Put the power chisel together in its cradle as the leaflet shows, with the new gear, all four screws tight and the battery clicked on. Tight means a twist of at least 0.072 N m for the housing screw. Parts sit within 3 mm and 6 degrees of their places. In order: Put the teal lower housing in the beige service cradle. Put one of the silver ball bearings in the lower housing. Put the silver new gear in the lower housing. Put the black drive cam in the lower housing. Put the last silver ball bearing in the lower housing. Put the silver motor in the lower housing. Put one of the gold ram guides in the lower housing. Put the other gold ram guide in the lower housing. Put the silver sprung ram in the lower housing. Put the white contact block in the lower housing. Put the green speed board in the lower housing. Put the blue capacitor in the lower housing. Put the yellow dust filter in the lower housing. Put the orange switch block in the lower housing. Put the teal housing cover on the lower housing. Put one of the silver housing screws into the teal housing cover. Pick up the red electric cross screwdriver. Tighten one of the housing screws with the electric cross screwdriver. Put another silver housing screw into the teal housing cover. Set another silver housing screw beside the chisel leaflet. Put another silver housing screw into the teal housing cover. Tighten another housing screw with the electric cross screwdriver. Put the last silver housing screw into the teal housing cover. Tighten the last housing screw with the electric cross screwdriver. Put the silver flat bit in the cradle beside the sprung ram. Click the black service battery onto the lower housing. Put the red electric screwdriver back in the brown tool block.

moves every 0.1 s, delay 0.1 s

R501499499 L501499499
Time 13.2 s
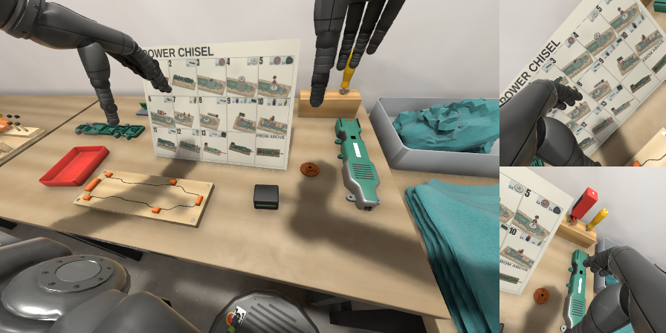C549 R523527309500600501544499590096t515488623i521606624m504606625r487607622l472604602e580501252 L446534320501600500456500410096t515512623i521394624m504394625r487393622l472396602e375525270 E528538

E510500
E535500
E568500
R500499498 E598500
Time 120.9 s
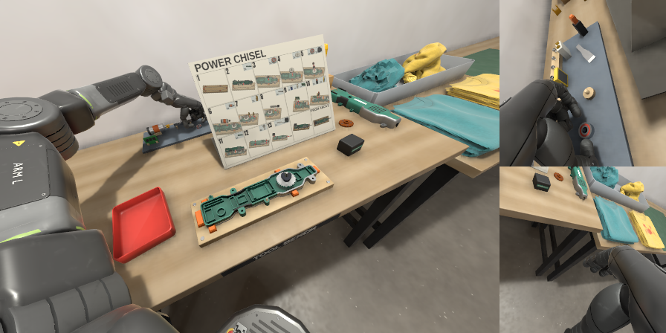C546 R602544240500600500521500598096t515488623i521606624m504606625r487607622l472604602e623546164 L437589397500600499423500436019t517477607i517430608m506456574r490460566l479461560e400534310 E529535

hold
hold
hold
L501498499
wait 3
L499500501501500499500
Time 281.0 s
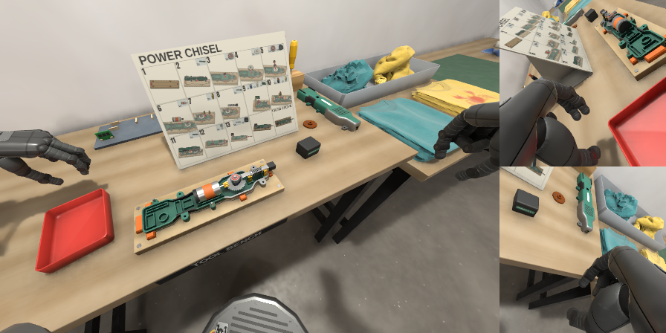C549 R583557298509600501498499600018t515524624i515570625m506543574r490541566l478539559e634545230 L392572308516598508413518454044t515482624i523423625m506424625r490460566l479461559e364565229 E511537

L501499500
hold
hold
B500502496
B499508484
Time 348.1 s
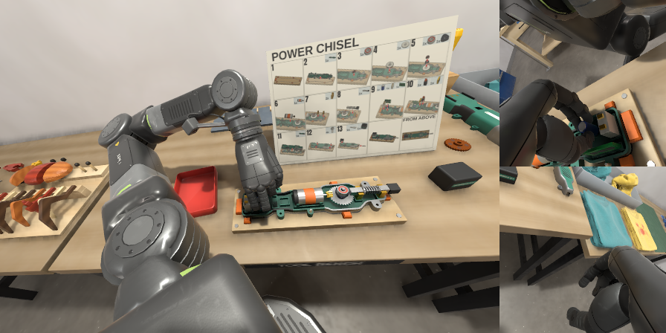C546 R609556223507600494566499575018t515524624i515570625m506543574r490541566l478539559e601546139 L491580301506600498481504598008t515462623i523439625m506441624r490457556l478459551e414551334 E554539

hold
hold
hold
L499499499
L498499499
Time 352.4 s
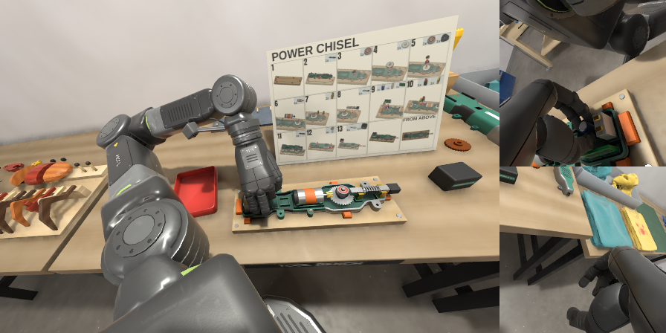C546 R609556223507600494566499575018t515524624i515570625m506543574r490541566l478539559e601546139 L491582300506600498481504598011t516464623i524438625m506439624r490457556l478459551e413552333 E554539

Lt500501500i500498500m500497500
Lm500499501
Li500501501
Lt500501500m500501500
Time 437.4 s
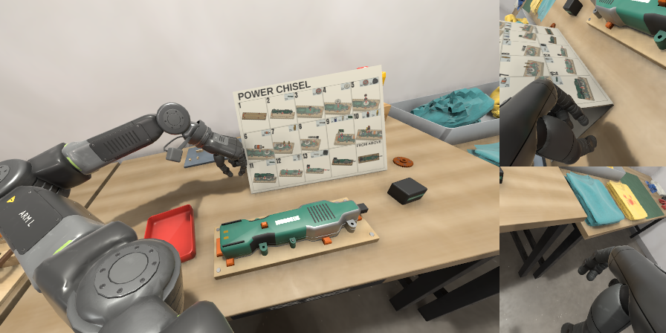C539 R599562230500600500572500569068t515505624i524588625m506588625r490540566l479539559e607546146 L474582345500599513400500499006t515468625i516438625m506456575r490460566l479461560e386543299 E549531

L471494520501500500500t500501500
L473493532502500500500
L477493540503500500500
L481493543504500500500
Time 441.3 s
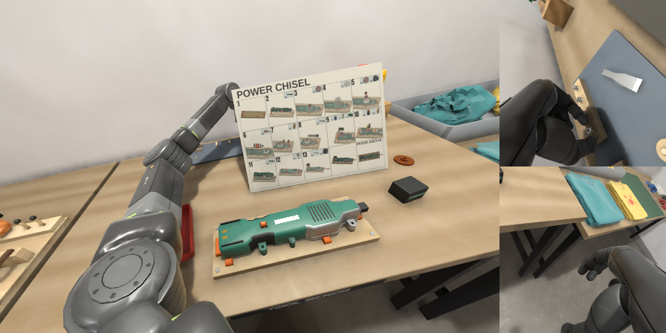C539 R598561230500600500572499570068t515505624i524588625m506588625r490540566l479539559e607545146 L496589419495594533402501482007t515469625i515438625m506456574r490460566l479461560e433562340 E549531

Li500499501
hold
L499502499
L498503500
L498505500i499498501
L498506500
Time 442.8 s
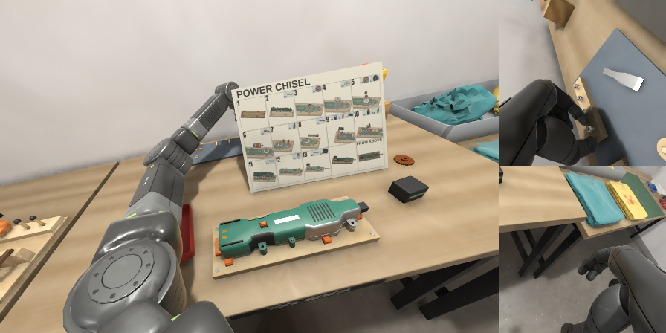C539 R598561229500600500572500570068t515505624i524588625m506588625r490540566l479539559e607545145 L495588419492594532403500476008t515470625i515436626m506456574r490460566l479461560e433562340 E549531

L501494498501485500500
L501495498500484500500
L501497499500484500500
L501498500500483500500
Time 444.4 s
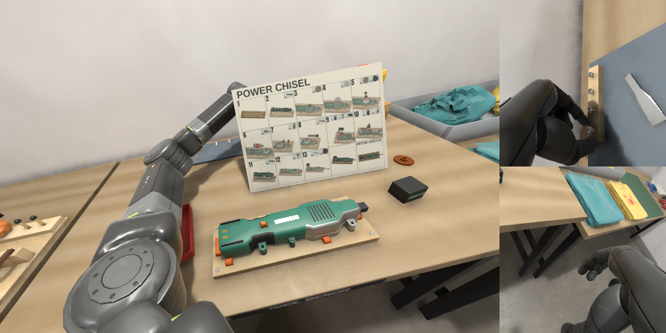C539 R598561230500600500572500570068t515505624i524588625m506588625r490540566l479539559e607545146 L496589419479594526424501435008t515470625i515437625m506456574r490460566l479461560e433562340 E549531

L499502498
L500503497
L500504497
L500505498
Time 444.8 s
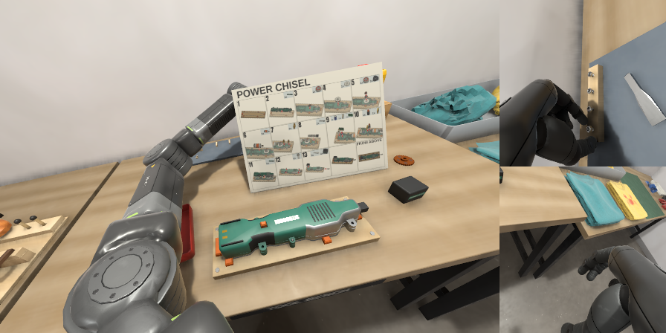C539 R598561230500600500572499570068t515505624i524588625m506588625r490540566l479539559e607545146 L496589419479594526424501435008t515470625i515437625m506456574r490460566l479461560e433562340 E549531

L500505498i500501501
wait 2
Li500501500
hold
L500502499
L501498499
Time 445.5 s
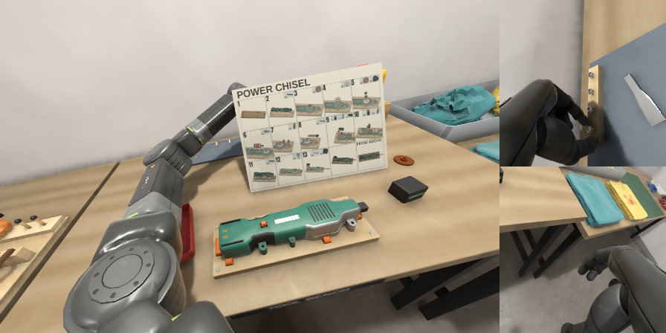C539 R598561230500600500572500570068t515505624i524588625m506588625r490540566l479539559e607546146 L496589419479594527424502435008t515470625i515437626m506456574r490460566l479461560e433562340 E549531

hold
hold
L499500498
L499501498
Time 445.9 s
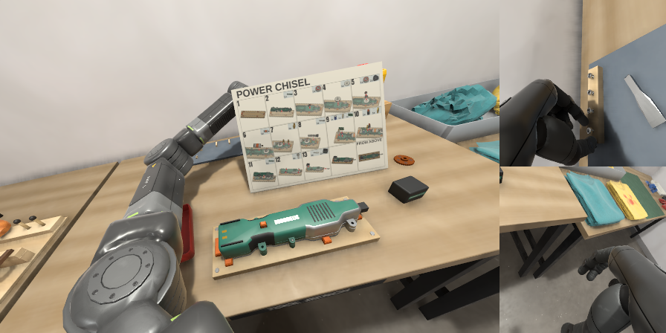C539 R598561230500600500572500570068t515505624i524588625m506588625r490540566l479539559e607545146 L496588419478594526424500435007t515470625i515438626m506456574r490460566l479461560e434562340 E549531

L499502499
hold
Li500500499
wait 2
L500501498
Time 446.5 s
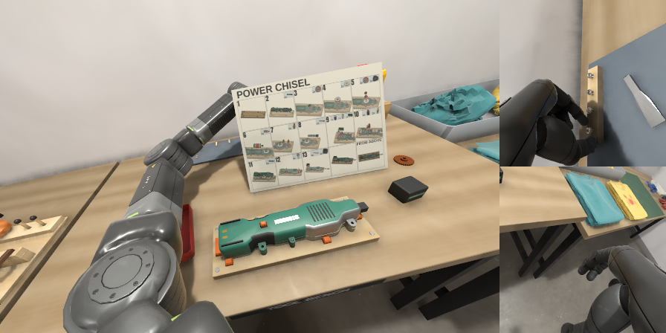C539 R598561230500600500572500570068t515505624i524588625m506588625r490540566l479539559e607545146 L496589419479594526424501435008t515470625i515437625m506456574r490460566l479461560e434562340 E549531

hold
L500501498i500500501
L500502498
hold
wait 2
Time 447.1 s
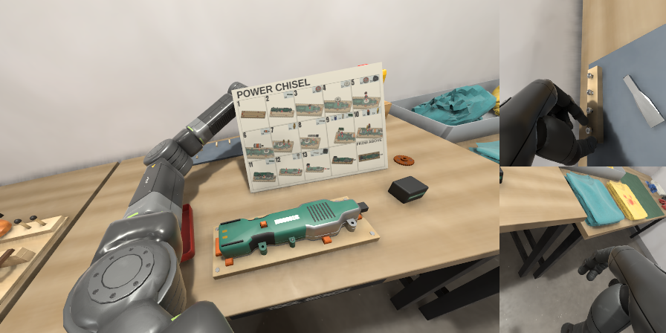C539 R598561230500600500572500570068t515505624i524588625m506588625r490540566l479539559e607545146 L496589419479594526424501435008t515470625i515437626m506456574r490460566l479461560e433562340 E549531

Lt500494500i501506500
hold
Lt500496500i501506500
Lt500500499i501509499
Li501509499
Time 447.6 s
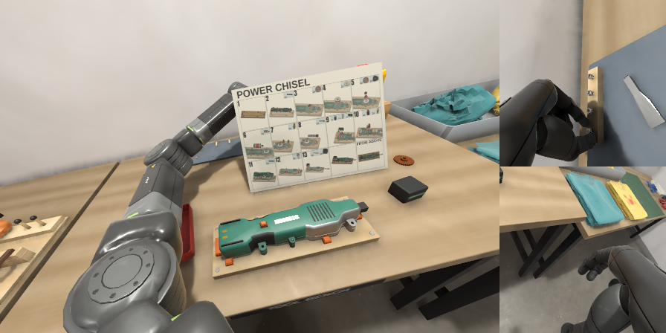C539 R598561230500600500572500570068t515505624i524588625m506588625r490540566l479539559e607545146 L497588419479594526424501435002t515465625i515440627m506456574r490460566l479461560e433562340 E549531

Lt500498500
Lt501492499i502508497r500500499l500500499
Lt501488497i502511495m500500497r500500497l500500497
Li502511496l501500497
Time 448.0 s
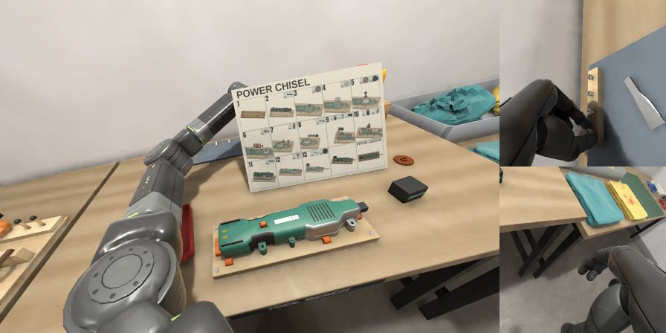C539 R598561230500600500572500570068t515505624i524588625m506588625r490540566l479539559e607545146 L497588419479594526424501435000t515463624i516444626m506456573r490460565l479461558e433562340 E549531

Lm500500497r500500497
Lm500500497r500500497l501499498
L499503499m500500497l500500498
Lt502493498i502510497m500500497r500500497l500500498
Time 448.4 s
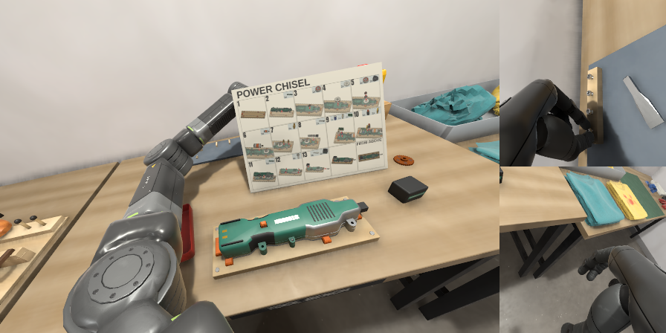C539 R598561230500600500572500570068t515505624i524588625m506588625r490540566l479539559e607545146 L497588419479594526424501435000t514462624i516445626m506456568r490460561l479460555e433562340 E549531

L499502499t502494498i501509497m500500497r500500497l500500498
L499500499
L500498500
L500496500t501494498i501508497m500499499r500499499l500499499
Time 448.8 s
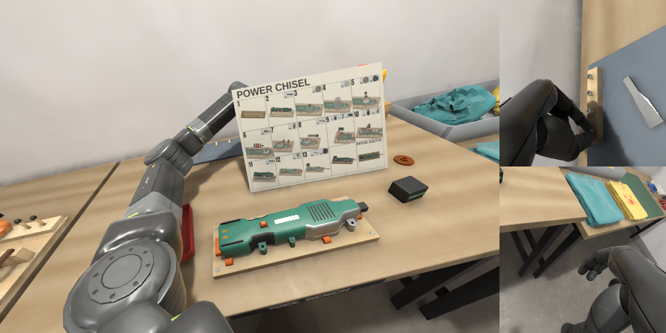C539 R598561230500600500572500570068t515505624i524588625m506588625r490540566l479539559e607545146 L497588418478594526424500435000t515459623i516448625m506456566r490460559l479460553e434562340 E549531

L499495499
Lt501496499i501505498m500499498
Lt501499500i500501500m500500499r499499499
L500499499t501500501m500501501r499499501l500500501
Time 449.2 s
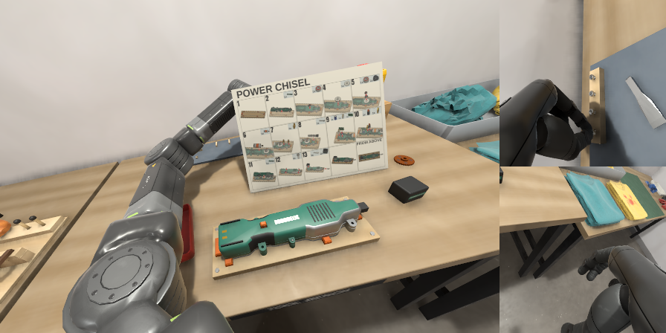C539 R598560229500600500572500570068t515505624i524588625m506588625r490540566l479539559e607545146 L496587418478594526424500435000t515459623i517450624m506455564r490459558l479459552e434562340 E549531

Lt500503501i499498501m500501510r500501508l500502507
Lt500499501i500500501
Lt500498501l500501505
Lm500500502
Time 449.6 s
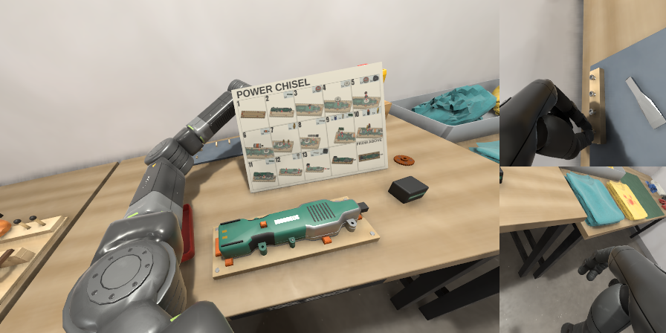C539 R598561229500600500572500570068t515505624i524588625m506588625r490540566l479539559e607545146 L497587418478594526424500435000t515459624i517449626m506456574r490460566l479461559e434562340 E549531

L500500499t500498499i500504499
Lt501493497i501508497m500500498r500500498l500499498
Lt501495498i501507498m500500497r500500497l501500497
Lt501494498i501507498m500500497l501500497
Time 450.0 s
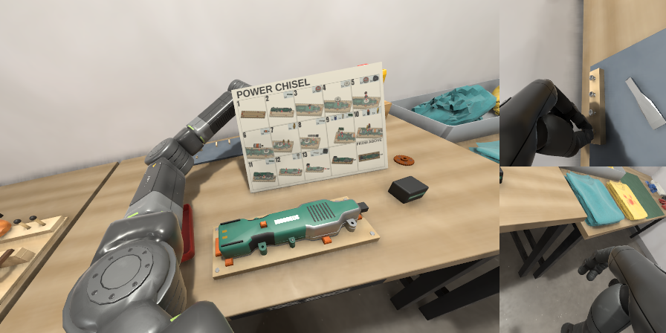C539 R598561230500600500572500570068t515505624i524588625m506588625r490540566l479539559e607545146 L497587418478594526424500435000t515458624i517450625m506456573r490460564l479461558e434562340 E549531

Lt501493498i501507498m500500497r500500497l501500498
Lt501492498i501508497m500500497r500500497l500500498
Lt501495499i501503499m500500497r500500497
Lt501493498i501505498m500500497l500499499
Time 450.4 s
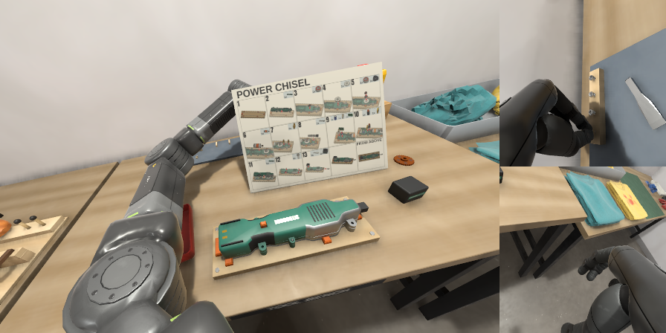C539 R598561230500600500572500570068t515505624i524588625m506588625r490540566l479539559e607545146 L497587418478594526424500435000t515458624i517451625m506456569r490460561l479461555e434562341 E549531

Lt501497499i501502499m500500499r500499500l500499500
Lt500505500i499494501m500500504r500500503l500500503
Lt500510500i498488500m500500506r500500504
Lt500510500i498488500m500500506r500501505l500500503
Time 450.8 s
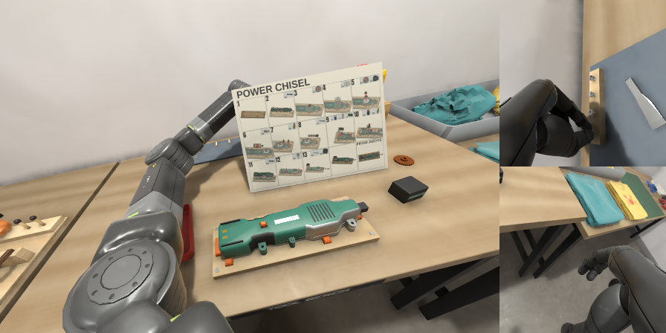C539 R598561230500600500572500570068t515505624i524588625m506588625r490540566l479539559e607545146 L497587418478594526424500435000t515462624i516445625m506456571r490460563l479461557e434562340 E549531

Li498489499m500500502r500500502l500500502
Li499495500m500500501r500500502
Li500499500l500501501
hold
L500498499
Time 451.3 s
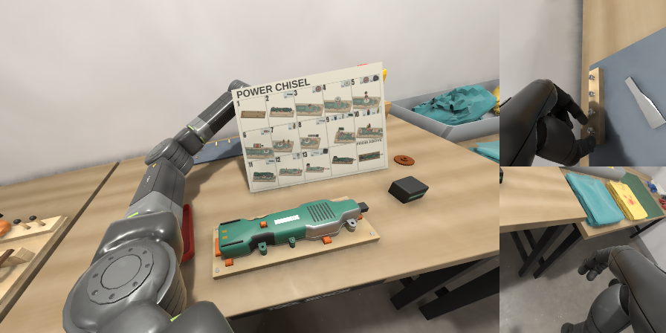C539 R598561229500600500572500570068t515505624i524588625m506588625r490540566l479539559e607545146 L497587418478594526424500435007t515469624i515437625m506456574r490460566l479461559e434562340 E549531

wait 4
L500498499
hold
hold
L499501498
L498503498
L498504498
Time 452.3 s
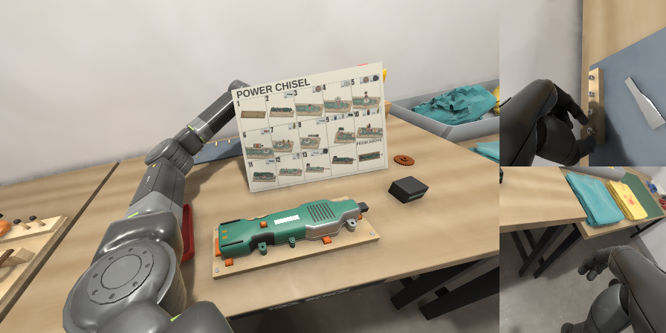C539 R598561229500600500572500570068t515505624i524588625m506588625r490540566l479539559e607545146 L496588418478594526424500435007t515469624i515437625m506456574r490460566l479461559e434562340 E549531

L499502499
L500501499
Lt500496499i500502499
Lt501491498i501507498m500500497r500500497l500499498
Lt502486496i502512497l501500497
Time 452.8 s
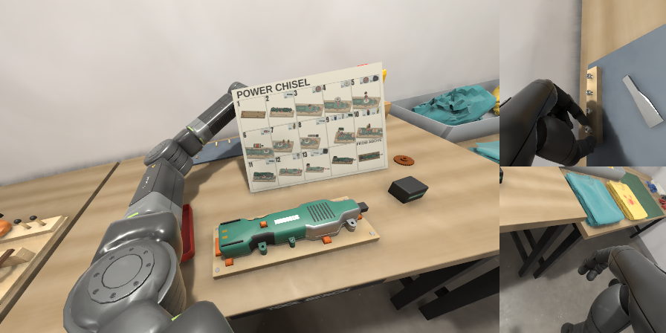C539 R598561230500600500572500570068t515505624i524588625m506588625r490540566l479539559e607545146 L496589418478594526424500435006t514468624i515438624m506456574r490460566l479461559e434562340 E549531

Lt503483495i502513496m500500497r500500497l501499497
Lt501506501i499494502m500500502r500500502l500500502
L499501499t500510503i498491503r500500502l500500502
Lt499511503i498490503
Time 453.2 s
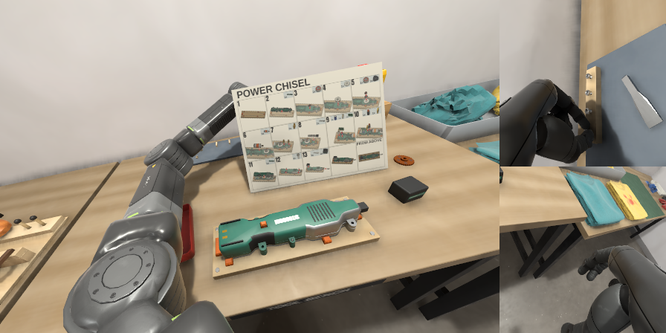C539 R598561230500600500572500570068t515505624i524588625m506588625r490540566l479539559e607545146 L497589418478594526424500435000t515463623i516443624m506456572r490460564l479461558e434562340 E549531

Lt500509502i499492502m500500501r500500501l500500501
Li499493502
Lt501500500
Lt500492499i500499501
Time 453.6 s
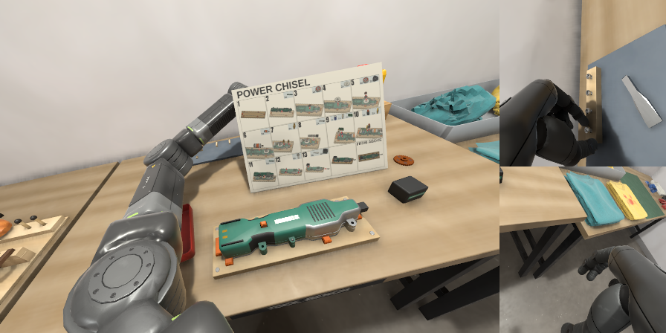C539 R598561230500600500572500570068t515505624i524588625m506588625r490540566l479539559e607546146 L497589418479594526424501435011t515473625i515438625m506456574r490460566l479461559e433562340 E549531

Lt500491499i501505500
Lt500493500i501506500
Lt500495500i501507500
Lt500495500i501508499
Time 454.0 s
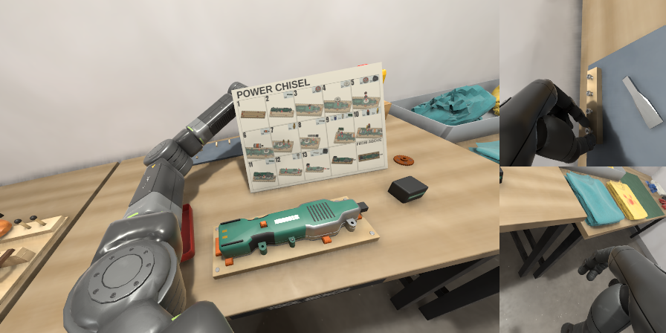C539 R598561230500600500572500570068t515505624i524588625m506588625r490540566l479539559e607545146 L497588418479594526424501435001t515465625i516441626m506456574r490460566l479461559e433562340 E549531

Lt500494500i501508499
Lt500498499i501506498
Lt501491496i502513495m500500499r500500499l500500499
Lt502484493i504520492m500500497r500500497l500500497
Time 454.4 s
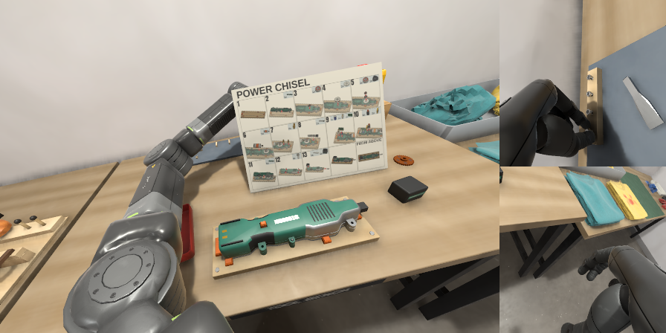C539 R598561230500600500572500570068t515505624i524588625m506588625r490540566l479539559e607545146 L497589418479594526424501435000t514462624i517449626m506456574r490460566l479461559e433562340 E549531

Lt503480492i503515493
Lt502486495i500508495m500500497r500500497l501500497
Lt501489498i497505498m500500497r500500497l501499498
Lt502492499i499504499m500500497l500499498
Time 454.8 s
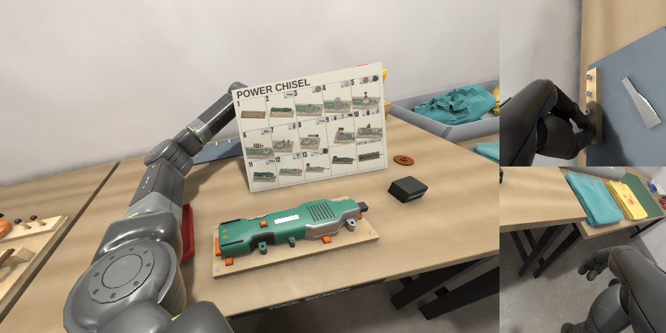C539 R598561230500600500572499569068t515505624i524588625m506588625r490540566l479539559e607546146 L497589418479594526424500435000t513459623i518452624m506456570r491460562l479461556e433562341 E549531

Lr499499499
Lt503490497i501506497l500500501
L499501500t503488497i501508497l500500501e499496499
L498499500t503487496i502510496
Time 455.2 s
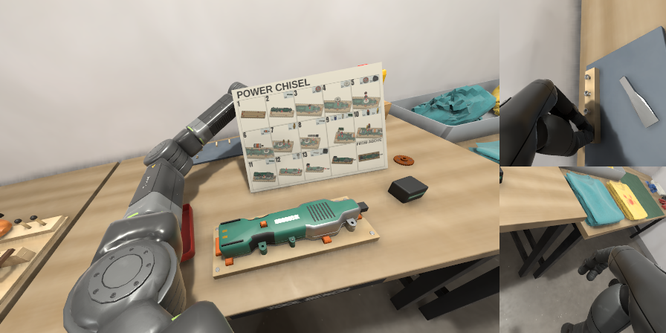C539 R598561230500600500572500570068t515505624i524588625m506588625r490540566l479539559e607545146 L497589418479594526424500435000t513460625i517452625m506456568r490459561l479460555e433562340 E549531

L498497500i502510496r500499499l500500499
L499495500t503488496
Lt502490497i500510496m500500499r500499498
Lt502491497i500508497l500500499
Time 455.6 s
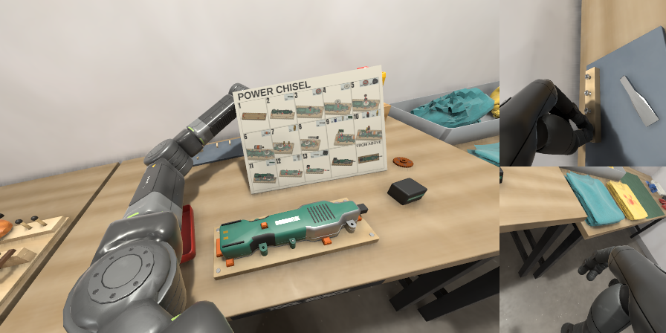C539 R599562230500600500572500569068t515505624i524588625m506588625r490540566l479539559e607546146 L497589418478594525424500435000t513458625i518451625m506456568r490458560l478460555e434562340 E549531

hold
Lt503490497i501509496m500499499
Lt503497500i499500500m500500502r500501502l501500502
L499494499t503494498i501504498m500500504r500501503l501501503
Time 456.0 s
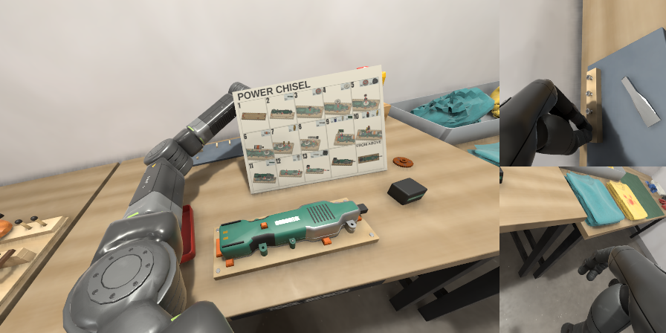C539 R599562230500600500572500569068t515505624i524588625m506588625r490540566l479539559e607546146 L497589419478594526424500435000t512458625i517450625m506456567r490458559l478460554e434562340 E549531

L499489499t503489497i501509497m500500501r500500501l501500500
L499485499m500500498r500499498
L500486498t503486495i502513495m500500497l500500498
L500490498t503493498i501507498m500500497r500499497l500499498
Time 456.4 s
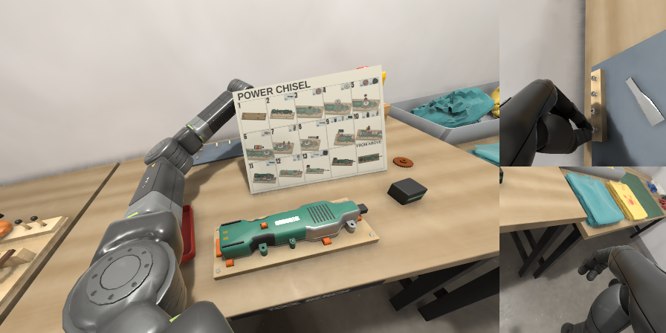C539 R599562230500600500572500569068t515505624i524588625m506588625r490540566l479539559e607546146 L497585419478594526424500435000t512457625i517450625m506456568r490458560l479460554e435561341 E549531

Lt503494498i501505498m500500501r500500501l500500501
Lt504489496i502511496l500500501
Lt504486495i502514495m500500501r500501501
L500498499t504483493i503517493m500500499r500500499l500500499
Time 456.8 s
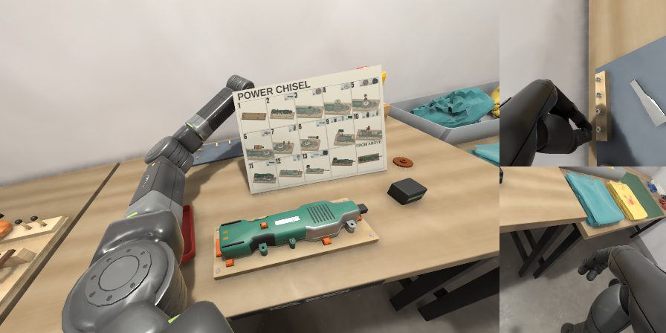C539 R599562230500600500572500569068t515505624i524588625m506588625r490540566l479539559e607546146 L497583418478594526424500435000t511457624i517450625m506456567r490459560l478460554e435561341 E549531

Lt504486495i502513495
Lt504493498i501503499
Lt502514503i498481504m500500502r500500501
Lt503535503i497458502m500500505r500501503l501500502
Lt502550499i497454500m500500506r500501505l501502503
